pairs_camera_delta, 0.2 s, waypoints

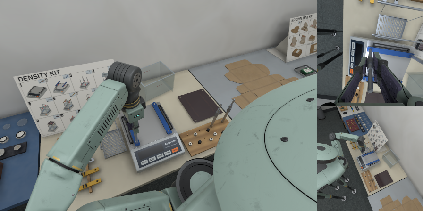R -91 84 621, -1 65 76, -53 -65 55, 14. Base. Camera 1542, 1 -65 -76

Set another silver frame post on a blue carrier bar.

position x=+0 y=-1 z=+1 rotation rx=+0.0 ry=+17.0 rz=+20.4 grip=-14 | base forward=+0 left=+0 turn_left=+0.0
